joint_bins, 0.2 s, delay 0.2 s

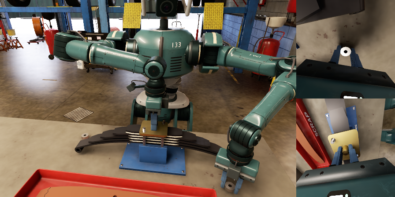R joints 105 15 -101 104 -78 80 -4, 381 3 159, 0 0 -100, -100 -2 0, 20. L joints 92 47 -115 93 -89 67 20, 483 262 16, 0 0 -100, 42 91 0, 30. Torso joints 406. Base. Camera 934 64 540, -88 -13 -45, -15 99 0

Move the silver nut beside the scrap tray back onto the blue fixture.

130 128 130 128 131 130 128 82 135 130 131 134 131 136 143 42 128 128 128 128
